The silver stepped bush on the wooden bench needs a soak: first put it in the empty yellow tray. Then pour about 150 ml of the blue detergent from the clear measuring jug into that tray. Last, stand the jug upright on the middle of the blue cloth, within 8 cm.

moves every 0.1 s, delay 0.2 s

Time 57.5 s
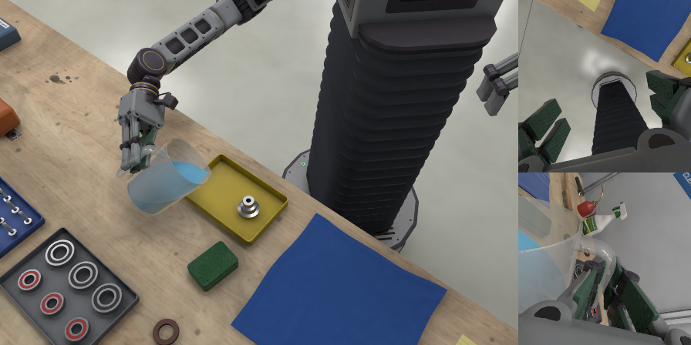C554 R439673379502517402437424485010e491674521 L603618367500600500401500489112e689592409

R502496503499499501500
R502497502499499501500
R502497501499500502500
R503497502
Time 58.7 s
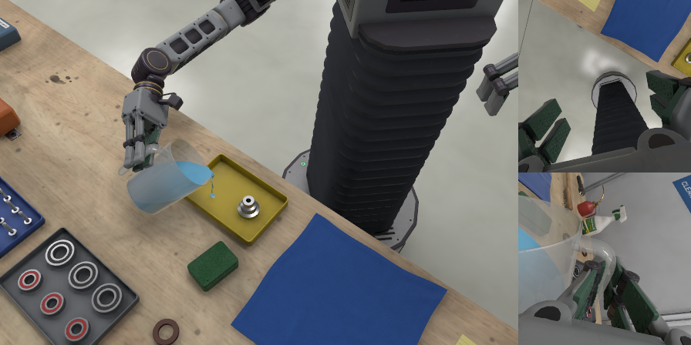C554 R441672379501516401442420486010e493675522 L603618367500600500401500489112e689592409

hold
hold
hold
hold
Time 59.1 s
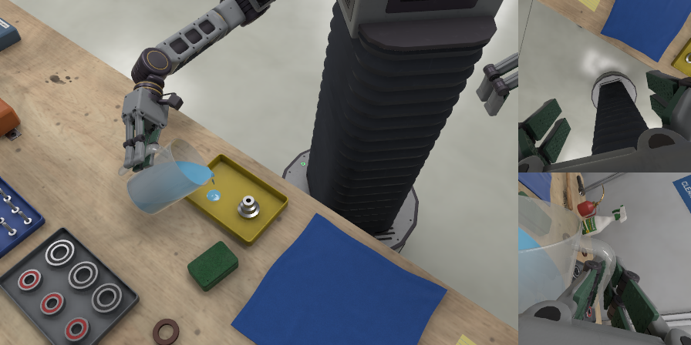C554 R441672379501516401442420486010e493675522 L603618367500600500401500489112e689592409

hold
hold
hold
hold
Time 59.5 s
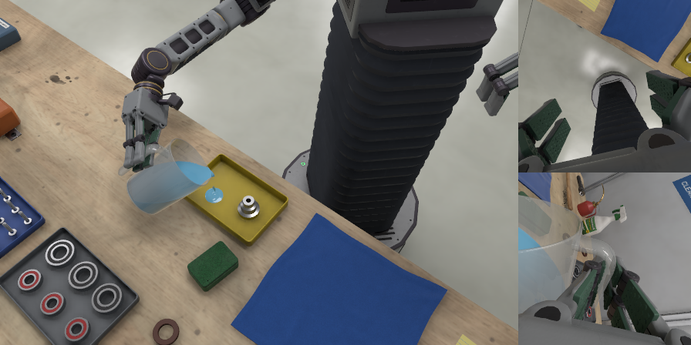C554 R441672379501516401442420486010e493675522 L603618367500600500401500489112e689592409

hold
hold
hold
hold
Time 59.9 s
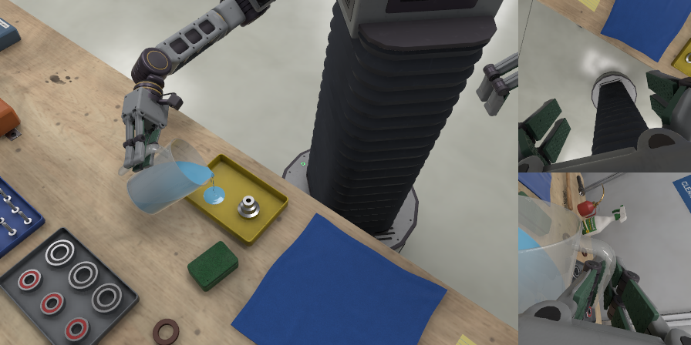C554 R441672379501516401442420486010e493675522 L603618367500600500401500489112e689592409

hold
hold
hold
hold
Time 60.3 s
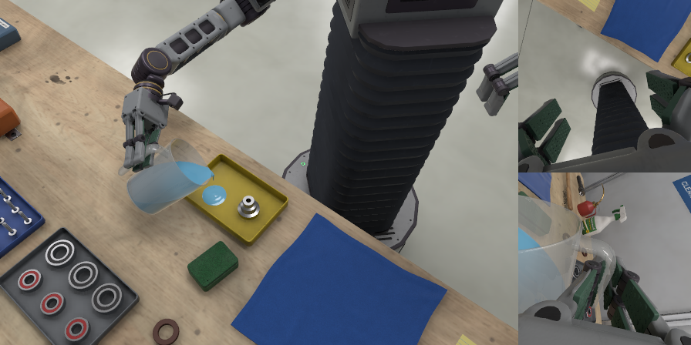C554 R441672379501516401442420486010e493675522 L603618367500600500401500489112e689592409

hold
hold
hold
hold
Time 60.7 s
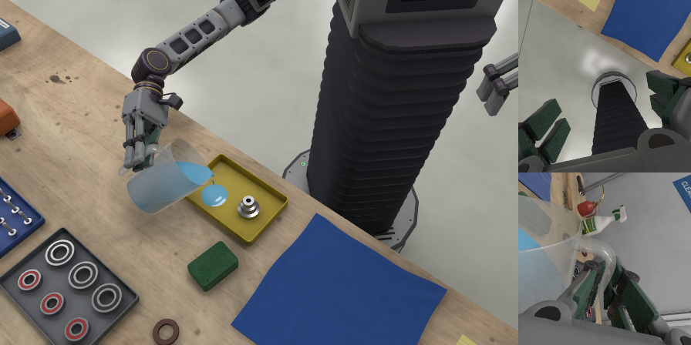C554 R441672379501516401442420486010e493675522 L603618367500600500401500489112e689592409

hold
hold
hold
hold
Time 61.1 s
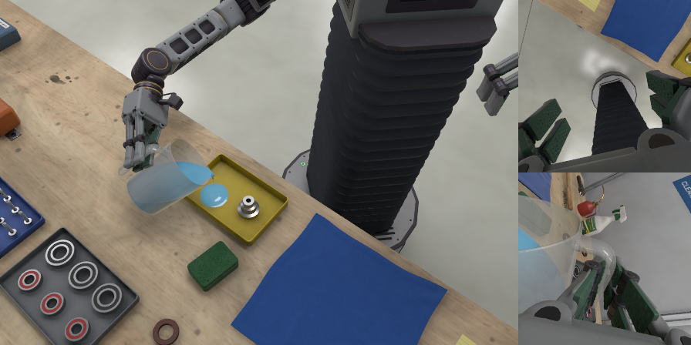C554 R441672379501516401442420486010e493675522 L603618367500600500401500489112e689592409

hold
hold
hold
hold
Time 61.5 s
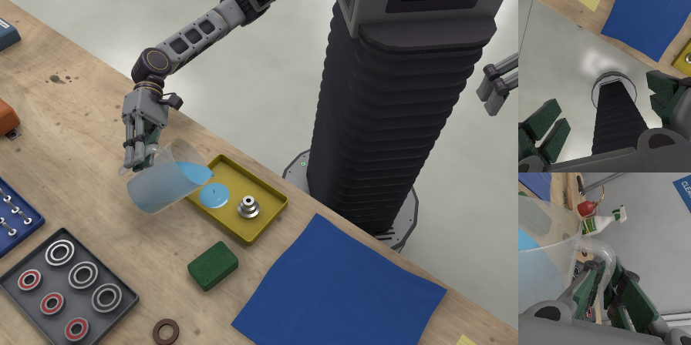C554 R441672379501516401442420486010e493675522 L603618367500600500401500489112e689592409

hold
hold
hold
hold
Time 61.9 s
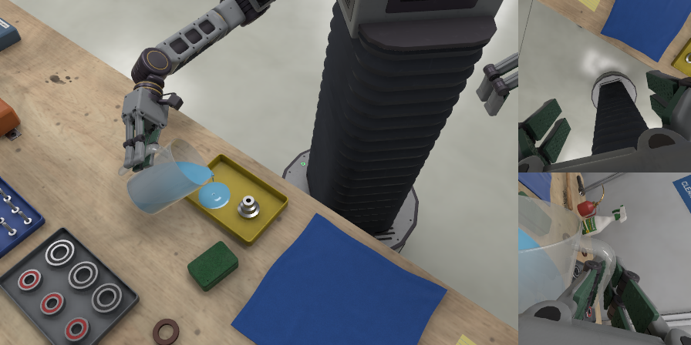C554 R441672379501516401442420486010e493675522 L603618367500600500401500489112e689592409

hold
hold
hold
hold
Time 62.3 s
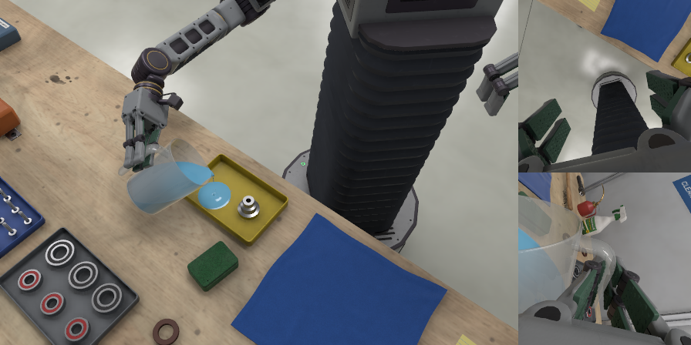C554 R441672379501516401442420486010e493675522 L603618367500600500401500489112e689592409

hold
hold
hold
hold
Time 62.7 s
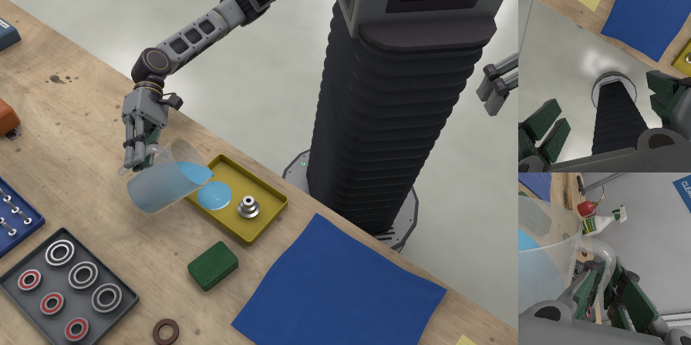C554 R441672379501516401442420486010e493675522 L603618367500600500401500489112e689592409

hold
hold
hold
hold
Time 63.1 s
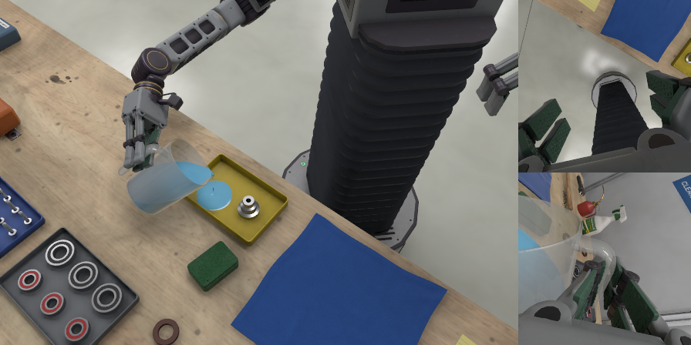C554 R441672379501516401442420486010e493675522 L603618367500600500401500489112e689592409

hold
hold
hold
hold
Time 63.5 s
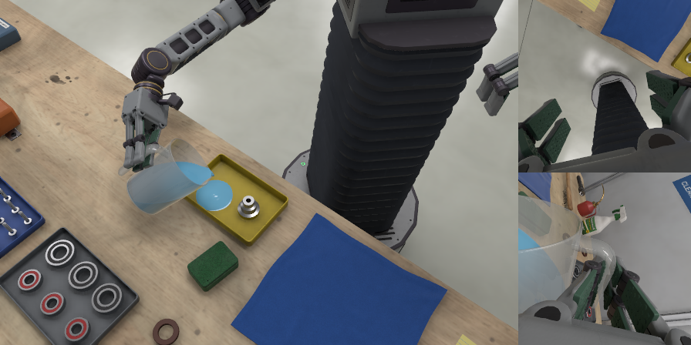C554 R441672379501516401442420486010e493675522 L603618367500600500401500489112e689592409

hold
hold
hold
hold
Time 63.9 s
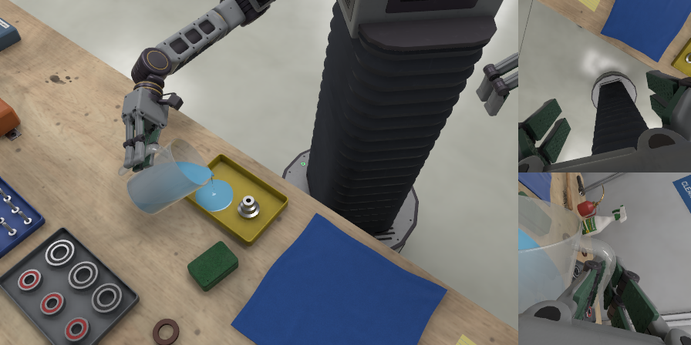C554 R441672379501516401442420486010e493675522 L603618367500600500401500489112e689592409

hold
hold
hold
hold
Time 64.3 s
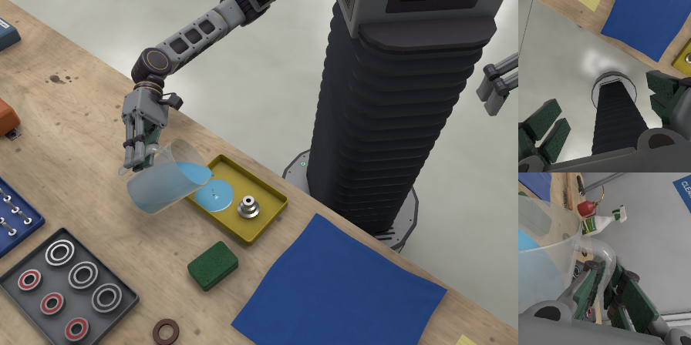C554 R441672379501516401442420486010e493675522 L603618367500600500401500489112e689592409

hold
hold
hold
hold
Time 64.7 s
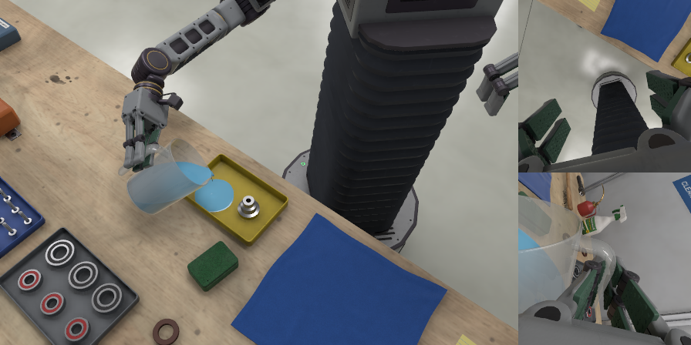C554 R441672379501516401442420486010e493675522 L603618367500600500401500489112e689592409

hold
hold
hold
hold
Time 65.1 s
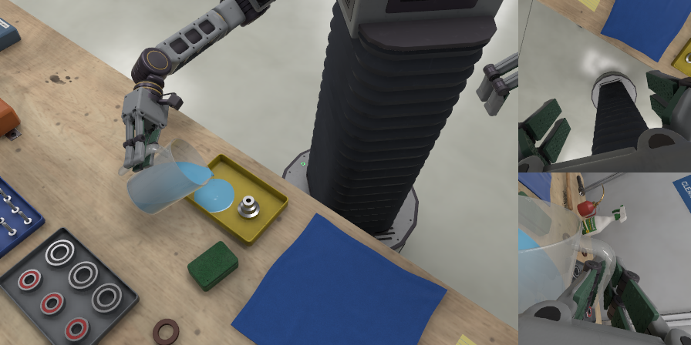C554 R441672379501516401442420486010e493675522 L603618367500600500401500489112e689592409

hold
hold
hold
hold
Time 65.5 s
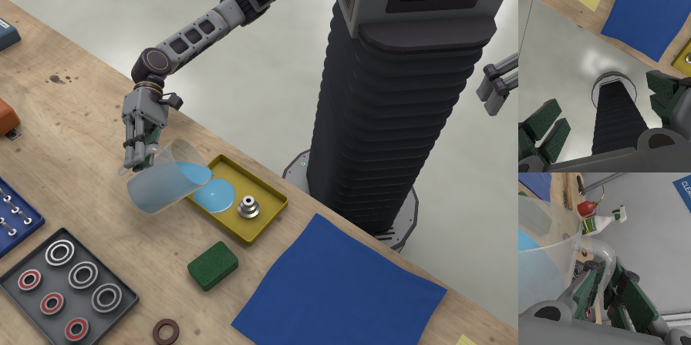C554 R441672379501516401442420486010e493675522 L603618367500600500401500489112e689592409

hold
R501497502499500500500
R502497502499500501500
R503497502
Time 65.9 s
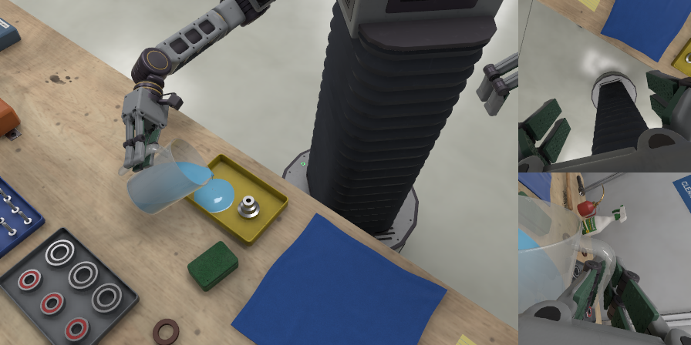C554 R441672379501516401442420486010e493675522 L603618367500600500401500489112e689592409

R503497502
R503497503500500501500
R503497502e499498501
R504496502499500501500
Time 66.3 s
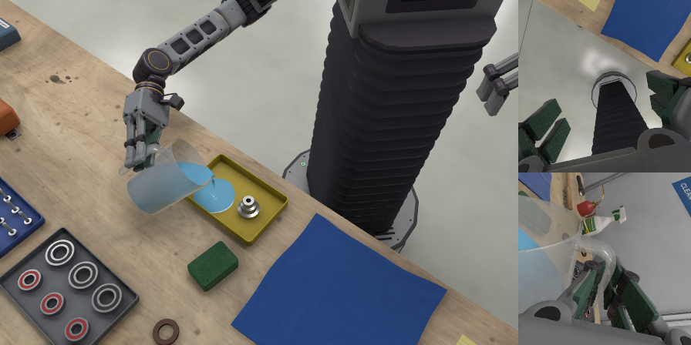C554 R441672379501515401443419487010e494675522 L603618367500600500401500489112e689592409

R504496502
R504497503500500501500
R503497503500500501500
R503497502499500501500
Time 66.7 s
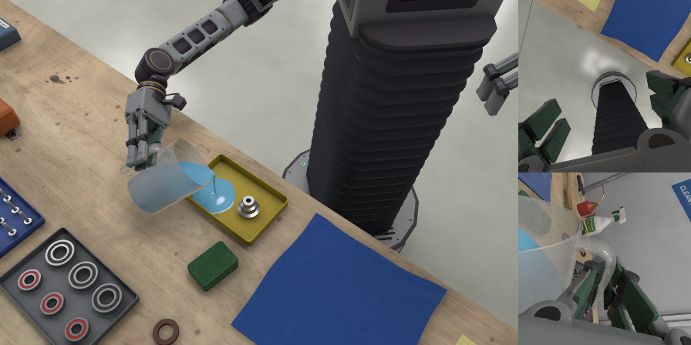C554 R442672380501514401444418488010e495675522 L603618367500600500401500489112e689592409

R503497502499500501500
R504496502
R504496502500500501500
R504496502
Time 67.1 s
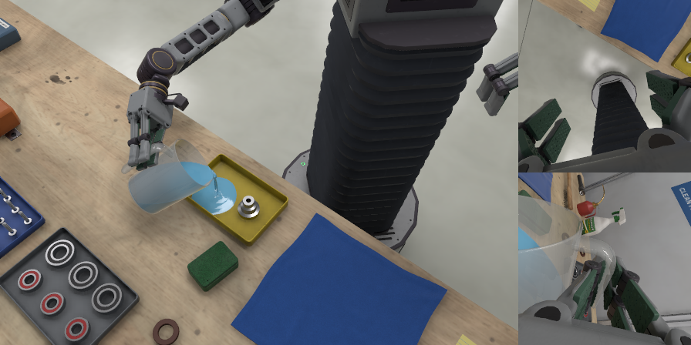C554 R443672380500514401446417488010e496676523 L603618367500600500401500489112e689592409

R504497502499499501500
R504497502499499501500
R503497502499500502500
R504496502
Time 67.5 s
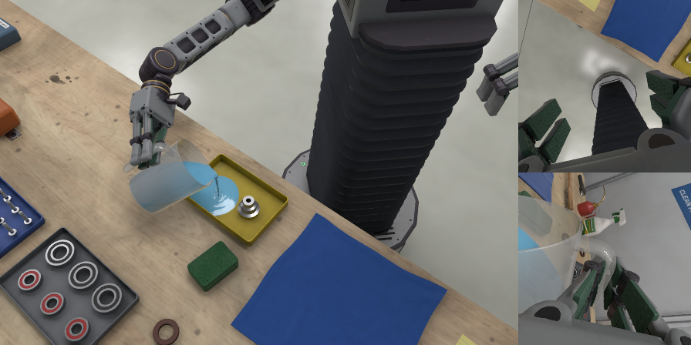C554 R444672380500514401447416488010e497676523 L603618367500600500401500489112e689592409

R504497502
R503497502500500500500
R502497502500500501500
hold
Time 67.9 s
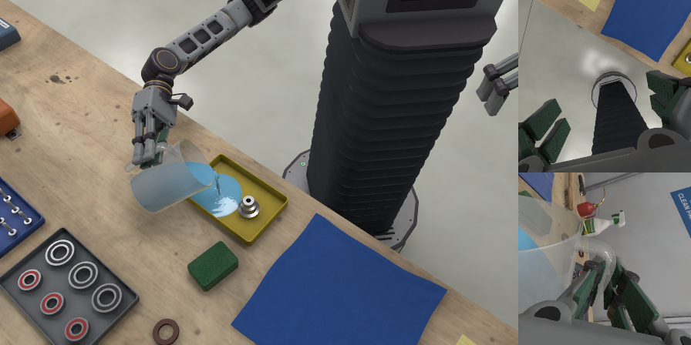C554 R445672380500513401449415489010e498676523 L603618367500600500401500489112e689592409

hold
hold
hold
hold
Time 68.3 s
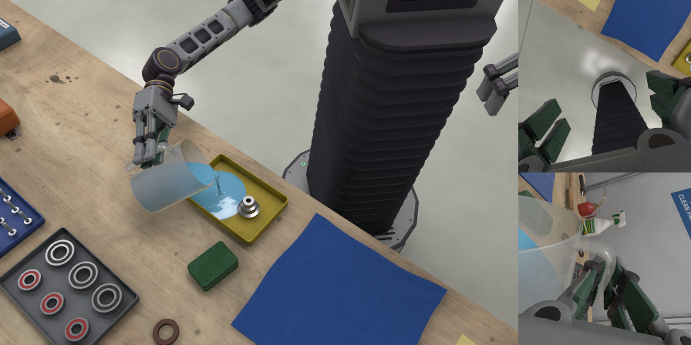C554 R446672381500513401450414489010e498676524 L603618367500600500401500489112e689592409

hold
hold
hold
hold
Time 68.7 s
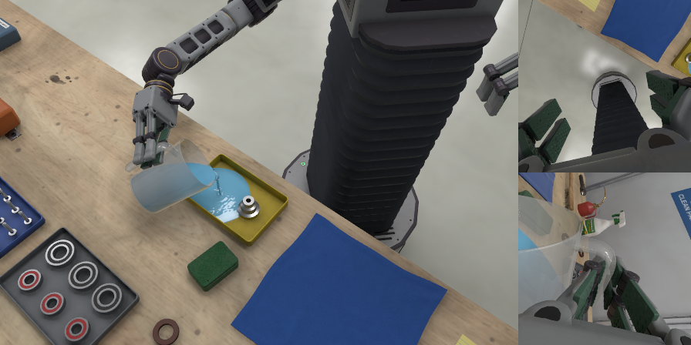C554 R446672381500513401450414489010e498676524 L603618367500600500401500489112e689592409

hold
hold
hold
hold
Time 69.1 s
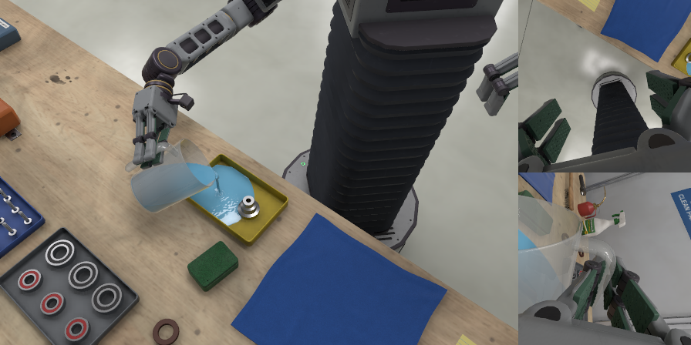C554 R446672381500513401450414489010e498676523 L603618367500600500401500489112e689592409

hold
hold
hold
hold
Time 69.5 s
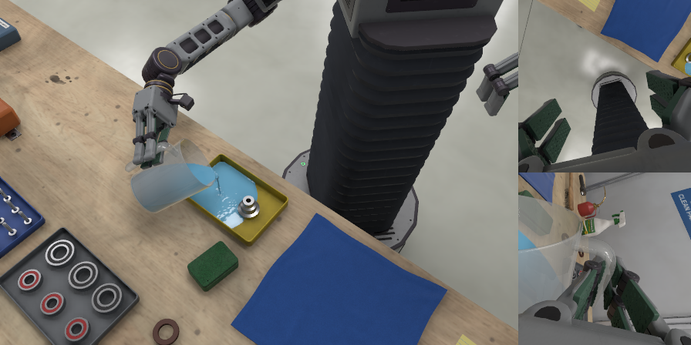C554 R446672381500513401450414489010e498676523 L603618367500600500401500489112e689592409

hold
hold
hold
hold
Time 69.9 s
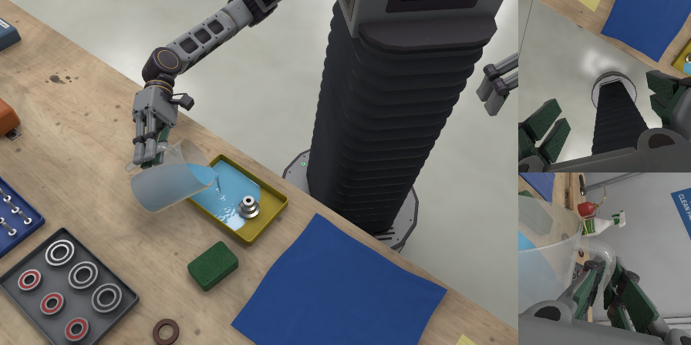C554 R446672381500513401450414489010e498676523 L603618367500600500401500489112e689592409

hold
hold
hold
hold
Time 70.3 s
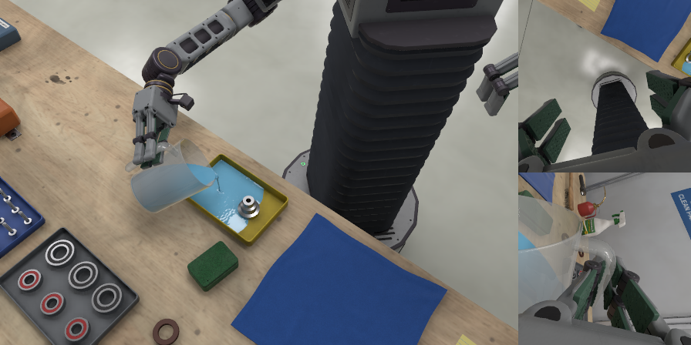C554 R446672381500513401450414489010e498676523 L603618367500600500401500489112e689592409

hold
hold
hold
hold
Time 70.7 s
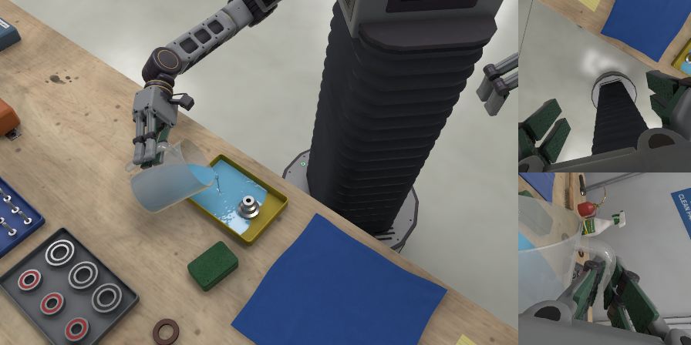C554 R446672381500513401450414489010e498676523 L603618367500600500401500489112e689592409

hold
hold
hold
hold
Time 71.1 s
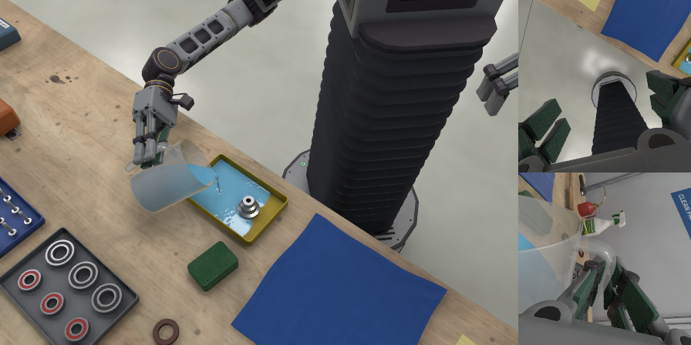C554 R446672381500513401450414489010e498676524 L603618367500600500401500489112e689592409

hold
hold
hold
hold
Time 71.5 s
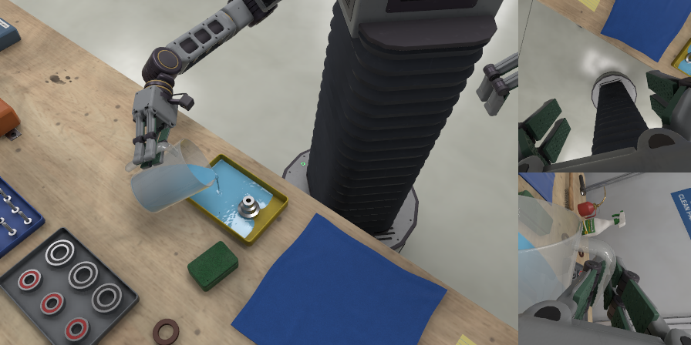C554 R446672381500513401450414489010e498676524 L603618367500600500401500489112e689592409

hold
hold
hold
hold
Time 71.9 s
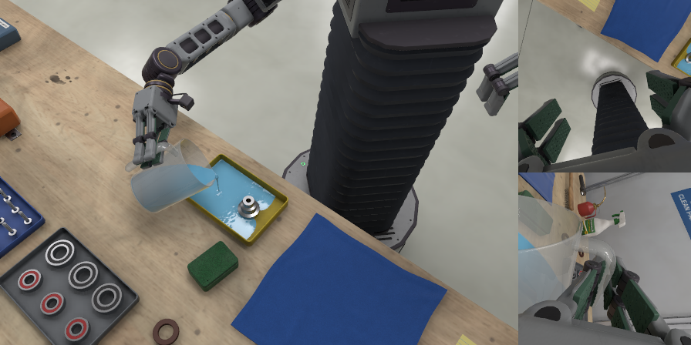C554 R446672381500513401450414489010e498676524 L603618367500600500401500489112e689592409

hold
hold
hold
hold
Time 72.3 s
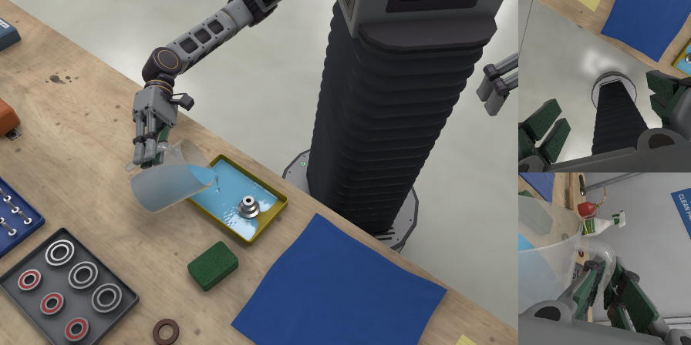C554 R446672381500513401450414489010e498676524 L603618367500600500401500489112e689592409

hold
hold
hold
hold
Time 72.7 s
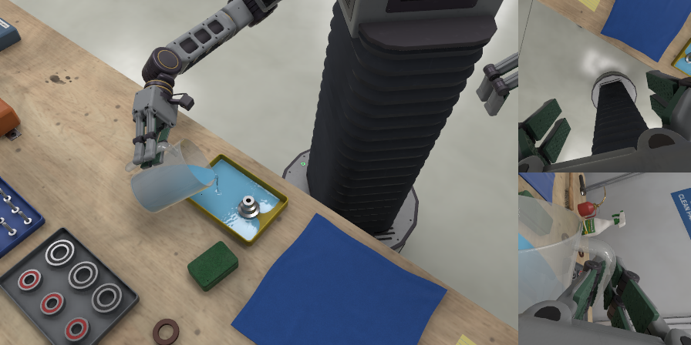C554 R446672381500513401450414489010e498676524 L603618367500600500401500489112e689592409

hold
hold
hold
hold
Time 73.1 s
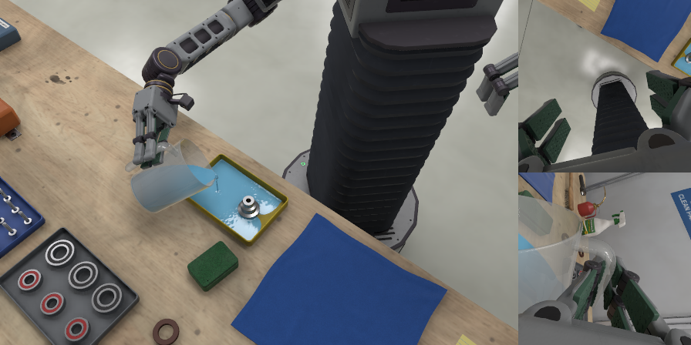C554 R446672381500513401450414489010e498676524 L603618367500600500401500489112e689592409

hold
hold
hold
hold
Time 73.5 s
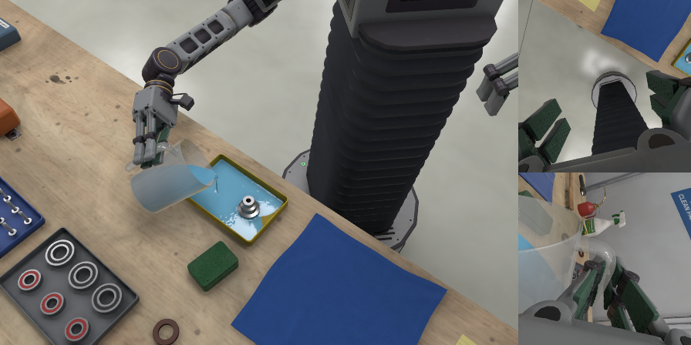C554 R446672381500513401450414489010e498676524 L603618367500600500401500489112e689592409

hold
hold
hold
hold
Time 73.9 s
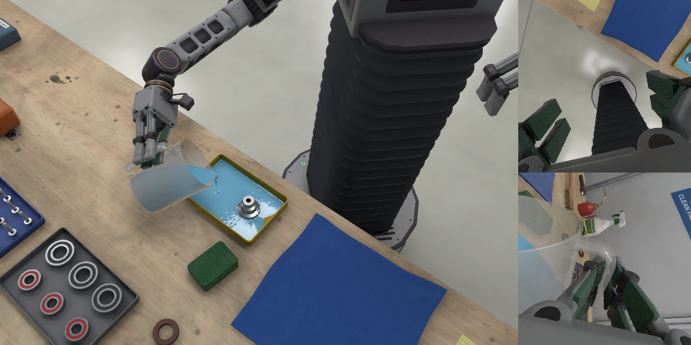C554 R446672381500513401450414489010e498676524 L603618367500600500401500489112e689592409

hold
hold
hold
hold
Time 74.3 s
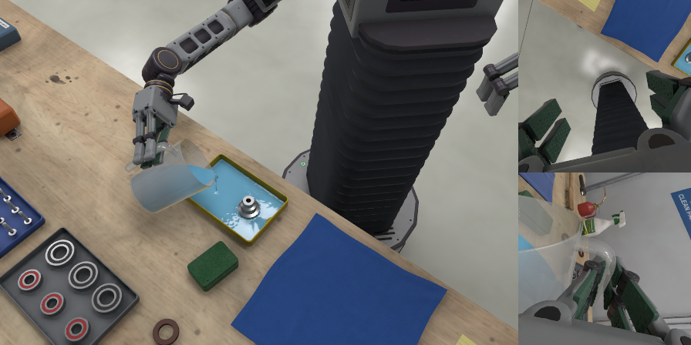C554 R446672381500513401450414489010e498676524 L603618367500600500401500489112e689592409

hold
hold
hold
hold
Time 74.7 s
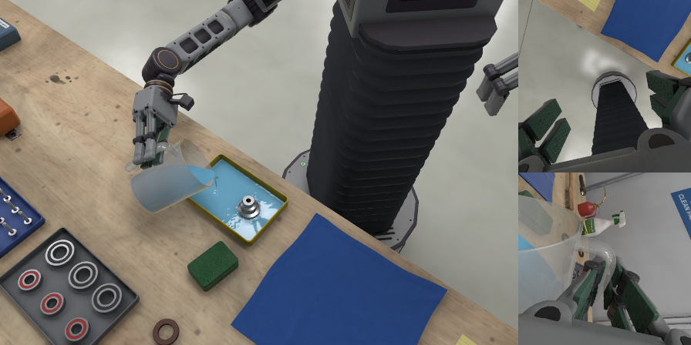C554 R446672381500513401450414489010e498676524 L603618367500600500401500489112e689592409

hold
R501498501
R500498501500500499500
R499497501500500498500
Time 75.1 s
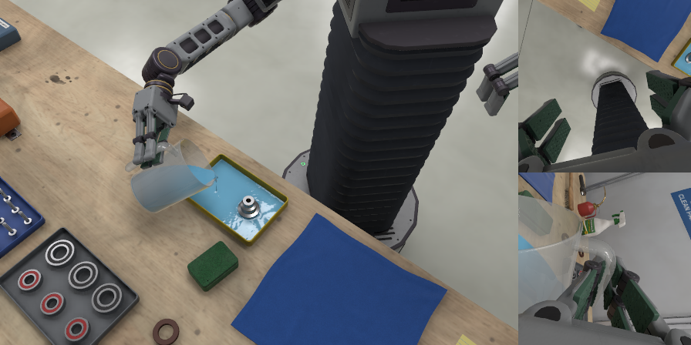C554 R446672381500513401450414489010e498676524 L603618367500600500401500489112e689592409

R497497501501500496500
R496498500501500495500e489495499
R495499500502500494500
R495499500502500494500
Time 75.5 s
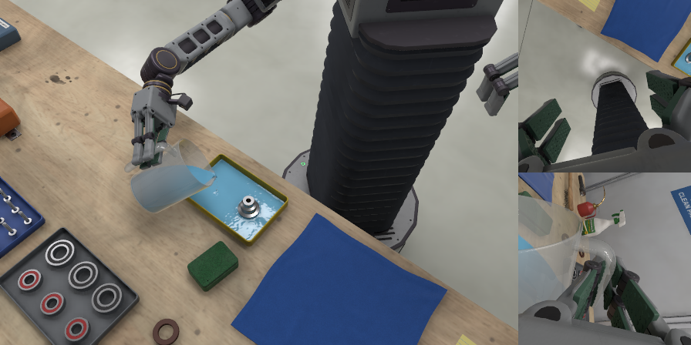C554 R445672380500514401447416488010e497676523 L603618367500600500401500489112e689592409

R495499500502500493500
R495499500502500493500
R495499500502500493500
R495500501502501493500
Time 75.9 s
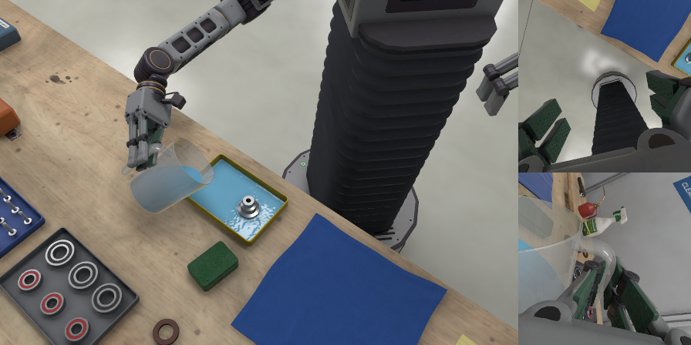C554 R442673380502516401440421486010e493674523 L603618367500600500401500489112e689592409

R496500501502501493500
R497499501501500494500
R498498501501500496500
R499498501501500497500
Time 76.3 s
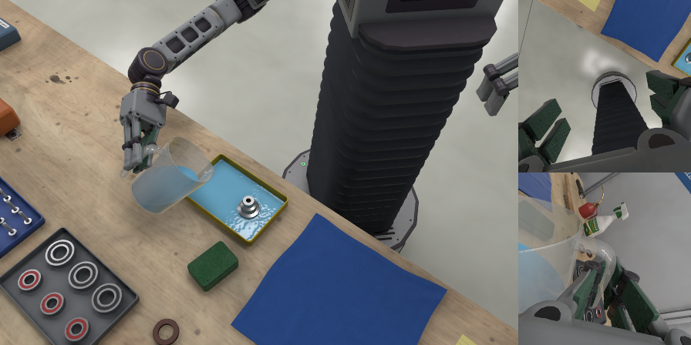C554 R440674379503519402432428484010e490672522 L603618367500600500401500489112e689592409

hold
hold
R501497501
hold
